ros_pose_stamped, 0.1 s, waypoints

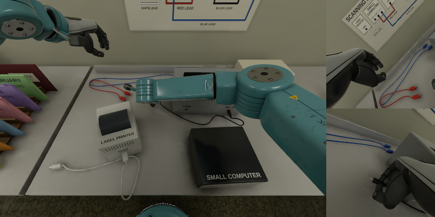R 592 28 21, 13 17 -98, 79 -62 0, 0, tips 18 35 106, 19 56 108, 6 43 68. L 584 199 266, 25 -4 -97, -95 17 -26, 21, tips 18 -50 120, 21 -84 125, 3 -89 125. Base. Head 0 52. Camera 192 0 492, 61 0 -79, 0 -100 0
right_pose: {position: {x: 0.5925, y: 0.0281, z: 0.0213}, orientation: {x: -0.894, y: -0.436, z: -0.093, w: 0.047}}
right_gripper: {position: 0.0000}
right_thumb: {thumb_x: 0.0176, thumb_y: 0.0349, thumb_z: 0.1056}
right_index: {index_x: 0.0186, index_y: 0.0559, index_z: 0.1077}
right_middle: {middle_x: 0.0065, middle_y: 0.0432, middle_z: 0.0684}
left_pose: {position: {x: 0.5841, y: 0.1987, z: 0.2665}, orientation: {x: -0.636, y: 0.760, z: -0.099, w: 0.084}}
left_gripper: {position: 0.0213}
left_thumb: {thumb_x: 0.0176, thumb_y: -0.0505, thumb_z: 0.1196}
left_index: {index_x: 0.0214, index_y: -0.0843, index_z: 0.1249}
left_middle: {middle_x: 0.0030, middle_y: -0.0893, middle_z: 0.1249}
base: {forward: 0.0000, left: 0.0000, turn_left: 0.000}
head: {pan: 0.001, tilt: 0.908}

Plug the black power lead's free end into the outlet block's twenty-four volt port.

right_pose: {position: {x: 0.5912, y: 0.0269, z: 0.0863}, orientation: {x: -0.894, y: -0.436, z: -0.092, w: 0.047}}
right_gripper: {position: 0.0009}
right_thumb: {thumb_x: 0.0186, thumb_y: 0.0411, thumb_z: 0.1027}
right_index: {index_x: 0.0199, index_y: 0.0484, index_z: 0.1038}
right_middle: {middle_x: 0.0065, middle_y: 0.0432, middle_z: 0.0650}
left_pose: {position: {x: 0.5839, y: 0.1984, z: 0.2662}, orientation: {x: -0.635, y: 0.761, z: -0.099, w: 0.083}}
left_gripper: {position: 0.0210}
left_thumb: {thumb_x: 0.0179, thumb_y: -0.0508, thumb_z: 0.1195}
left_index: {index_x: 0.0223, index_y: -0.0834, index_z: 0.1248}
left_middle: {middle_x: 0.0029, middle_y: -0.0894, middle_z: 0.1248}
base: {forward: 0.0000, left: 0.0007, turn_left: 0.000}
head: {pan: -0.009, tilt: 0.905}
